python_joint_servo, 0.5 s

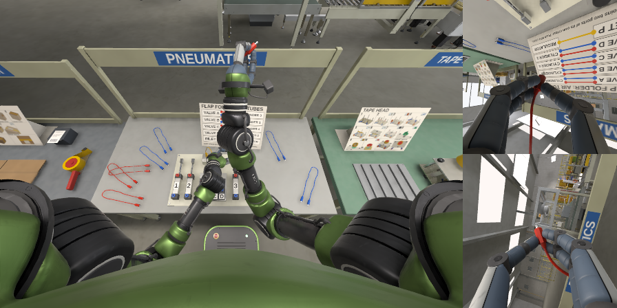R joints -40 13 136 -87 -25 -147, 538 -41 719, 95 -24 21, 13 -28 -95, 3, tips 0 -9 145, 12 12 147, -12 9 146. L joints -33 -17 118 -51 -48 -59, 510 8 246, 69 -54 -48, 64 76 6, 3, tips 0 10 144, 12 -8 146, -12 -12 146. Torso joints 798. Base. Head 0 60. Camera 99 1 937, 50 0 -87, 0 -100 0
right.servo_j([-0.698, 0.228, 2.372, -1.525, -0.428, -2.574])
right.gripper.move(0.003)
right.move_thumb(0.000, -0.009, 0.145)
right.move_index(0.012, 0.012, 0.147)
right.move_middle(-0.012, 0.009, 0.146)
left.servo_j([-0.572, -0.289, 2.058, -0.886, -0.836, -1.026])
left.gripper.move(0.003)
left.move_thumb(0.000, 0.010, 0.144)
left.move_index(0.012, -0.008, 0.146)
left.move_middle(-0.012, -0.012, 0.146)
torso.move(0.798)
base.move(0.000, 0.000, 0.000)
head.move(0.002, 1.046)

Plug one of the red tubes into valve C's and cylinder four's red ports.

right.servo_j([-0.484, 0.007, 2.507, -1.203, -0.585, -2.493])
right.gripper.move(0.000)
right.move_thumb(0.000, 0.006, 0.137)
right.move_index(0.012, -0.003, 0.141)
right.move_middle(-0.012, -0.002, 0.141)
left.servo_j([-0.632, -0.183, 2.021, -0.767, -0.913, -1.137])
left.gripper.move(0.000)
left.move_thumb(0.000, -0.004, 0.137)
left.move_index(0.012, 0.004, 0.141)
left.move_middle(-0.012, 0.000, 0.141)
